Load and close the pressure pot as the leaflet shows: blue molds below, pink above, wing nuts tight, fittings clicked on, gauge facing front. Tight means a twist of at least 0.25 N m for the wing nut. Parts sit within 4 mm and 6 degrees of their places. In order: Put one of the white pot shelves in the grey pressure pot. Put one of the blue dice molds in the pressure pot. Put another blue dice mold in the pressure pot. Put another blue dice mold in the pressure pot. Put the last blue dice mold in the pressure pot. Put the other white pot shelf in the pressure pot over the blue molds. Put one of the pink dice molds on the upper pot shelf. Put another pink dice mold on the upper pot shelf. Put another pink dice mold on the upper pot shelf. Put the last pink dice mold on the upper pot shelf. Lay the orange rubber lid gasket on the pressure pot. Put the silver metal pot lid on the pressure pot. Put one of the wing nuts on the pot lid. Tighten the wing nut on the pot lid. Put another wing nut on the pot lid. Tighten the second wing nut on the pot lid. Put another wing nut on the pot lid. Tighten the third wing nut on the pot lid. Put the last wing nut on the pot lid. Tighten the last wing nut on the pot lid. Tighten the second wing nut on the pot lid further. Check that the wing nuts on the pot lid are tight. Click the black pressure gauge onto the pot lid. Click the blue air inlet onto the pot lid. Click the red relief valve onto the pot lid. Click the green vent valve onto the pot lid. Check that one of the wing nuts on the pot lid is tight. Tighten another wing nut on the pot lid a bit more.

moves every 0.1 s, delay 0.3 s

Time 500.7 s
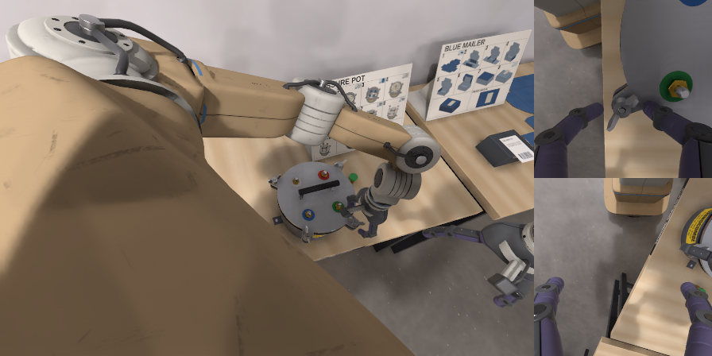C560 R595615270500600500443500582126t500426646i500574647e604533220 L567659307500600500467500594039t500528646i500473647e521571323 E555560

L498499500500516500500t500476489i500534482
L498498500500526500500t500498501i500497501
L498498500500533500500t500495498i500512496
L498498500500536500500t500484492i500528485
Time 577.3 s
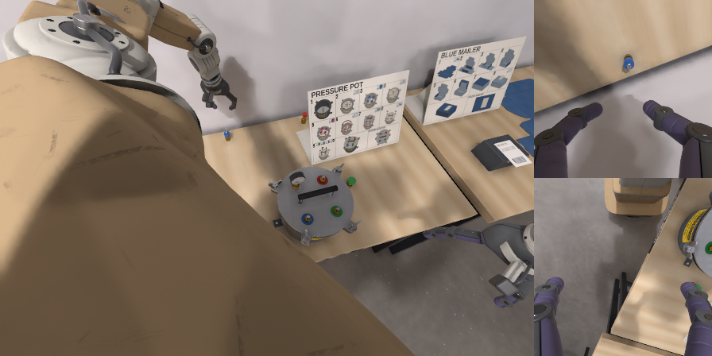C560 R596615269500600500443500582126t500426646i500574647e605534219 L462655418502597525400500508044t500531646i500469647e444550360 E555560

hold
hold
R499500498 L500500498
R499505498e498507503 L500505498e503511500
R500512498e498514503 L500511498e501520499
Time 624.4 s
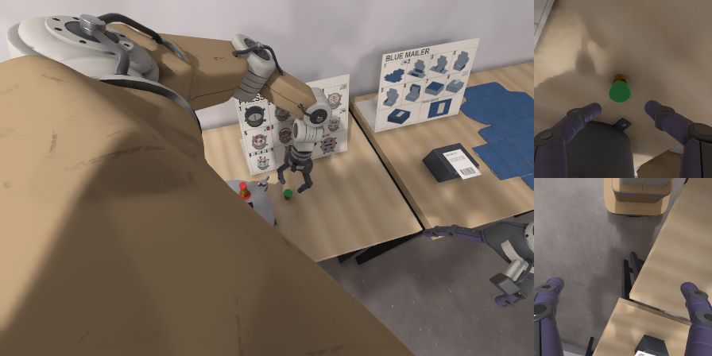C560 R596614270500600500443500582126t500426646i500574647e605533220 L525677345490598482585499447047t500532646i500468647e493570350 E555560

hold
hold
L499500498t500499500i500501500
L498502497t500495499i500508499
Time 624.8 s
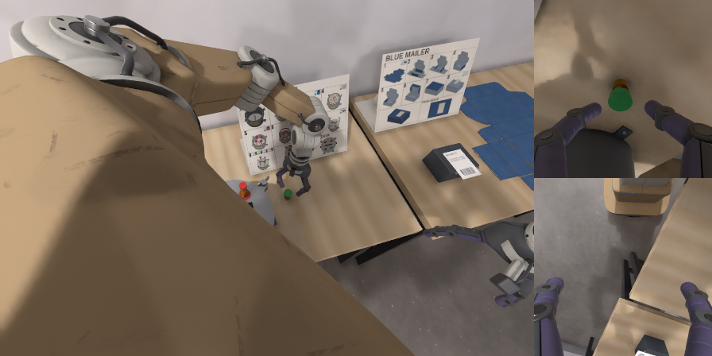C560 R596614270500600500443500582126t500426646i500574647e604533220 L524682344490598482585499447047t500532646i500468647e494574347 E555560

L497505497t500499500i500501500
L497507497t500493499i500510498
L497508496t500501500i500498500
L498508496
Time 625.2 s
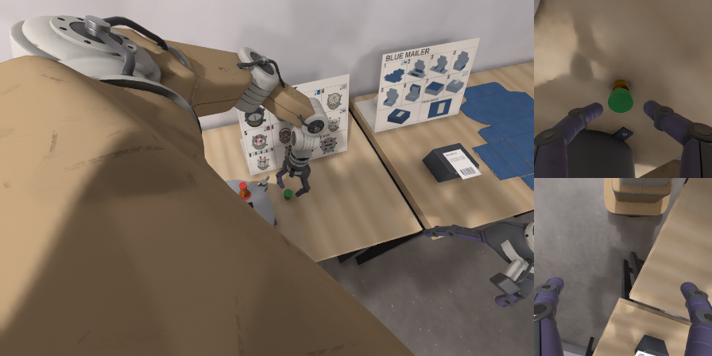C560 R596614270500600500443500582126t500426646i500574647e605533220 L524683344490598482585499447041t500529646i500472646e494575346 E555560

L498506497
L498504497
hold
hold
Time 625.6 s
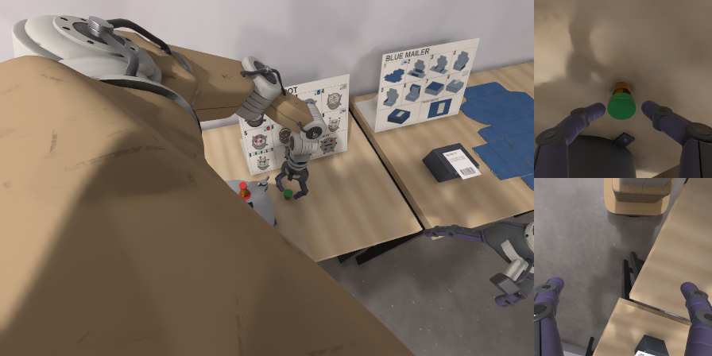C560 R596614270500600500443500582126t500426646i500574647e604533220 L523687343490598482585499447042t500530646i500471646e496578344 E555560

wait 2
L499497499
hold
L500497499
hold
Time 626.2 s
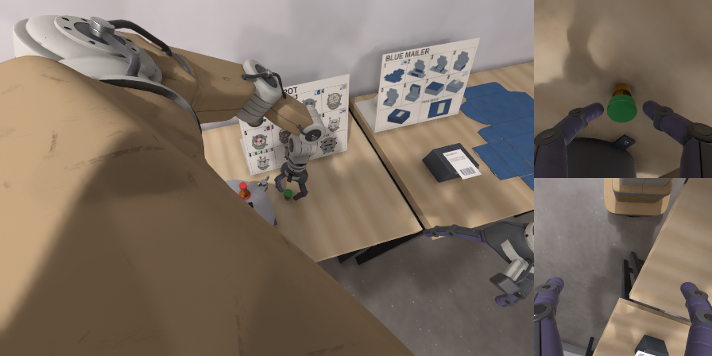C560 R596614270500600500443500582126t500426646i500574647e605533220 L523688343490598482585499447043t500530646i500471646e496578343 E555560

hold
hold
hold
L498498498
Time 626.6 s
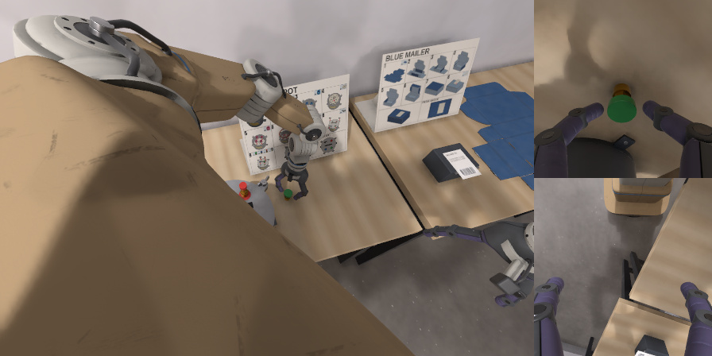C560 R596614270500600500443500582126t500426646i500574647e604533220 L523688343490598482585499447043t500530646i500471646e496578343 E555560

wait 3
Lt500496500i500504500
hold
hold
Lt500496500i500504500
Lt500496501i500504501
Li500504501
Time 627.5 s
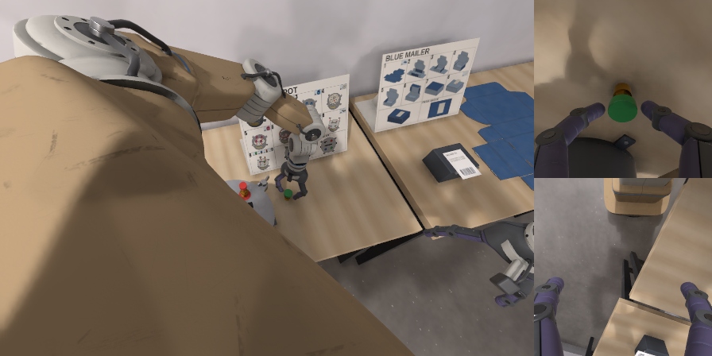C560 R596614270500600500443500582126t500426646i500574647e604533220 L523688343490598482585499447036t500526646i500474646e496578344 E555560

Lt500496500i500504500
Li500500499
Lt500490497i500515495
Lt500481492i500528488
Lt500475488i500538481
hold
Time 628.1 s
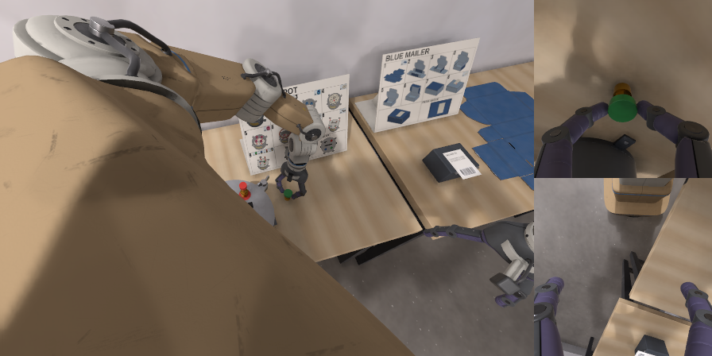C560 R596614270500600500443500582126t500426646i500574647e605533220 L523688343490598482585499447029t500522646i500477647e496578344 E555560

Lt500476489i500537481
L499495498
L499489498
L499481498
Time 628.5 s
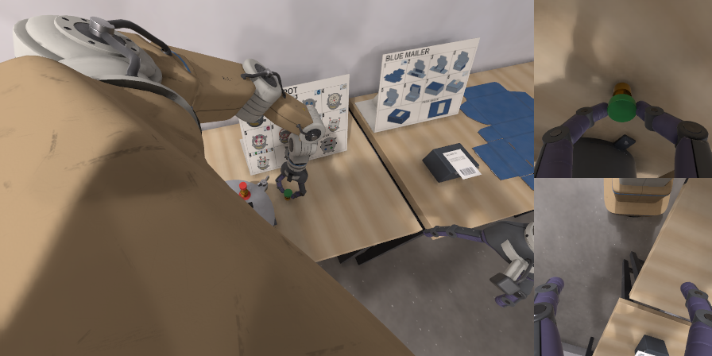C560 R596614270500600500443500582126t500426646i500574647e604533220 L523688343490598482585499447025t500520645i500479646e496578343 E555560

L500474498
L501467497
L501459495
L500455491
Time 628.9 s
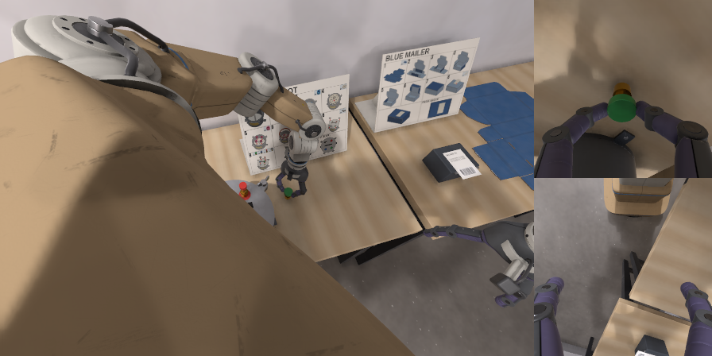C560 R596614270500600500443500582126t500426646i500574647e604533220 L523683343490598483585499447025t500520645i500479646e492574348 E555560

L500453487
L499454483
L498455480
L493460476499499501500e497478508
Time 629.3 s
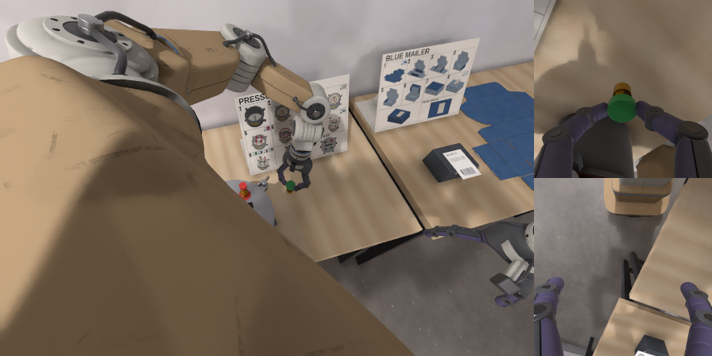C560 R596614270500600500443500582126t500426646i500574647e605533220 L524668341491598483585499447025t500520645i500479646e488566355 E555560

L485466470499498501500e497475508
L478473466500498501500e497477507
L475478464499498501500e498484505
L472482462499497501500e498492503
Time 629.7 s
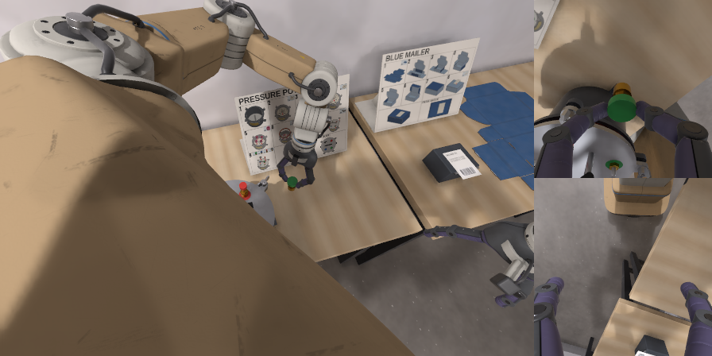C560 R596615269500600500443500582126t500426646i500574647e605533220 L522650334491598483585499448024t500520645i500479646e484558359 E555560

L471487462e501496501
L470491464499499501500e505497499
L470496466e507503497
L471501470
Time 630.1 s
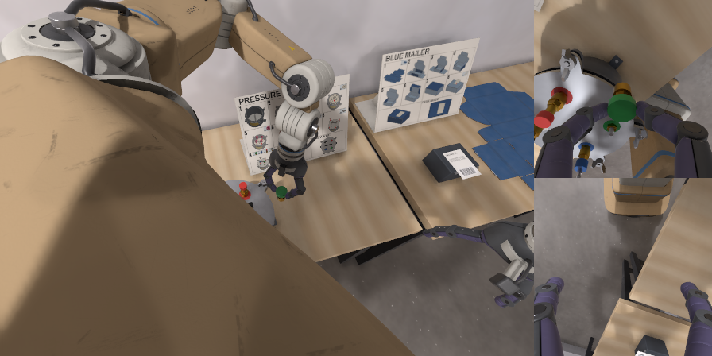C560 R596614270500600500443500582126t500426646i500574647e605533220 L512640319492598483587499451024t500520645i500479646e482550362 E555560

L476505476
L483508483
L488508488
L493506493
